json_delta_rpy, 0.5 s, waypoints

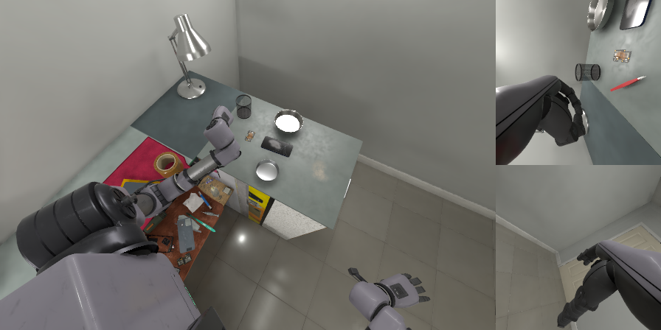R 530 -365 215, 26 -48 -84, 89 -21 39, 96, tips 15 -12 123, 26 105 124, 5 106 125, -16 106 122, -40 102 103. L 403 512 369, -18 69 -70, -97 -25 0, 0, tips 16 -39 108, 21 -49 109, 5 -44 65, -12 -42 58, -28 -39 52. Base. Camera 198 48 966, 28 34 -90, 78 -63 0

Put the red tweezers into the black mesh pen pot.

{"right": {"position": {"x": 4.3, "y": 0.1, "z": 2.3}, "rotation": {"roll": -0.1, "pitch": -0.2, "yaw": 0.4}, "thumb": {"thumb_x": 0.0, "thumb_y": 0.1, "thumb_z": 0.0}, "index": {"index_x": 0.0, "index_y": -0.1, "index_z": 0.0}, "middle": {"middle_x": 0.0, "middle_y": -0.1, "middle_z": 0.0}, "ring": {"ring_x": 0.0, "ring_y": -0.1, "ring_z": 0.0}}, "left": {"position": {"x": 16.6, "y": 3.6, "z": -21.4}, "rotation": {"roll": -8.1, "pitch": -1.2, "yaw": -3.1}, "thumb": {"thumb_x": -0.2, "thumb_y": 3.9, "thumb_z": 0.2}, "index": {"index_x": 0.5, "index_y": -7.0, "index_z": -0.6}, "middle": {"middle_x": 0.0, "middle_y": 0.5, "middle_z": 4.7}, "ring": {"ring_x": -0.1, "ring_y": 0.1, "ring_z": 3.6}, "little": {"little_x": 0.0, "little_y": 1.0, "little_z": 3.3}}, "base": {"forward": 0.1, "left": -0.1, "turn_left": 0.0}}
